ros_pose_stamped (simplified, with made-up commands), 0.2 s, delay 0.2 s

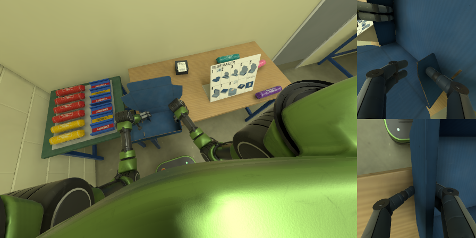R 449 -133 23, 1 22 -98, 3 97 22, 4, tips 0 -10 142, 12 11 145, -12 11 144. L 523 93 76, 32 -68 -67, -2 70 -72, 37, tips 0 28 145, 12 -26 147, -12 -26 147. Base. Camera 90 -18 892, 39 -12 -91, -30 -95 0
right_pose: {position: {x: 0.4488, y: -0.1333, z: 0.0231}, orientation: {x: 0.014, y: 0.994, z: 0.111, w: 0.004}}
right_gripper: {position: 0.0037}
right_thumb: {thumb_x: 0.0000, thumb_y: -0.0098, thumb_z: 0.1424}
right_index: {index_x: 0.0115, index_y: 0.0113, index_z: 0.1450}
right_middle: {middle_x: -0.0115, middle_y: 0.0106, middle_z: 0.1445}
left_pose: {position: {x: 0.5230, y: 0.0927, z: 0.0763}, orientation: {x: -0.073, y: 0.910, z: -0.383, w: 0.143}}
left_gripper: {position: 0.0369}
left_thumb: {thumb_x: 0.0000, thumb_y: 0.0280, thumb_z: 0.1455}
left_index: {index_x: 0.0115, index_y: -0.0257, index_z: 0.1471}
left_middle: {middle_x: -0.0115, middle_y: -0.0261, middle_z: 0.1469}
base: {forward: 0.0000, left: 0.0000, turn_left: 0.000}

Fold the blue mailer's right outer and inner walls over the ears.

right_pose: {position: {x: 0.4490, y: -0.1334, z: 0.0231}, orientation: {x: 0.014, y: 0.994, z: 0.112, w: 0.004}}
right_gripper: {position: 0.0000}
right_thumb: {thumb_x: 0.0000, thumb_y: 0.0020, thumb_z: 0.1375}
right_index: {index_x: 0.0115, index_y: -0.0043, index_z: 0.1378}
right_middle: {middle_x: -0.0115, middle_y: -0.0031, middle_z: 0.1382}
left_pose: {position: {x: 0.5327, y: 0.0811, z: 0.0784}, orientation: {x: 0.080, y: 0.854, z: -0.484, w: 0.173}}
left_gripper: {position: 0.0418}
left_thumb: {thumb_x: 0.0000, thumb_y: 0.0301, thumb_z: 0.1454}
left_index: {index_x: 0.0115, index_y: -0.0280, index_z: 0.1469}
left_middle: {middle_x: -0.0115, middle_y: -0.0283, middle_z: 0.1469}
base: {forward: -0.0002, left: 0.0000, turn_left: 0.000}
